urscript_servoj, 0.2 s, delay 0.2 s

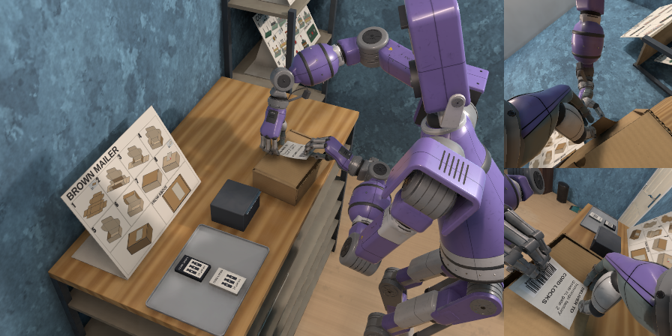R joints -59 146 68 76 -56 58 126, 543 -119 916, -10 -18 -98, 9 98 -19, 28, tips 15 25 124, 21 69 126, 4 67 125, -12 69 122. L joints 47 4 -81 101 -75 -80 78, 438 -128 929, 88 -2 -47, -47 7 -88, 7, tips 15 -35 124, 21 -58 125, 4 -58 125, -12 -54 121. Torso joints 433. Base. Camera 66 1130 2067, 30 -66 -68, -91 -41 0
servoj([-1.0384, 2.5550, 1.1817, 1.3189, -0.9706, 1.0161, 2.2027]) # right
rq_move(180) # right
set_thumb([0.015, 0.025, 0.124]) # right
set_index([0.021, 0.069, 0.126]) # right
set_middle([0.004, 0.067, 0.125]) # right
set_ring([-0.012, 0.069, 0.122]) # right
servoj([0.8169, 0.0664, -1.4194, 1.7692, -1.3174, -1.3960, 1.3682]) # left
rq_move(236) # left
set_thumb([0.015, -0.035, 0.124]) # left
set_index([0.021, -0.058, 0.125]) # left
set_middle([0.004, -0.058, 0.125]) # left
set_ring([-0.012, -0.054, 0.121]) # left
set_torso([0.433])
set_base([0.000, 0.000, 0.0000])

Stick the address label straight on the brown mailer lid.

servoj([-1.0172, 2.5462, 1.1725, 1.3347, -0.9638, 1.0259, 2.2201]) # right
rq_move(171) # right
set_index([0.021, 0.069, 0.125]) # right
set_middle([0.003, 0.075, 0.127]) # right
rq_move(237) # left
set_thumb([0.015, -0.035, 0.123]) # left
set_middle([0.004, -0.057, 0.125]) # left
set_base([0.000, 0.000, 0.0001])
